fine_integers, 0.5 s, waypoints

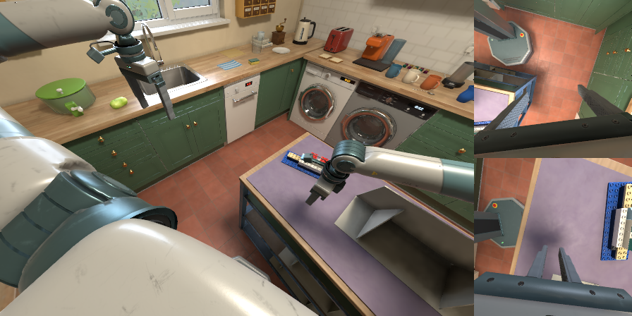R 501 -73 957, 1 0 -100, 98 -22 0, 30. L 400 543 1204, 0 0 -100, 0 100 0, 128. Base. Camera 121 42 1538, 54 32 -78, 51 -86 0
50105,-7336,95696,24506,19649,110,2969,39995,54345,120395,22,-31397,47,12800,0,0,0

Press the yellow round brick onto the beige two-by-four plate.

41902,-16766,93440,25342,18548,-74,2969,39994,54322,120405,23,-31398,14,12800,-5,-10,3
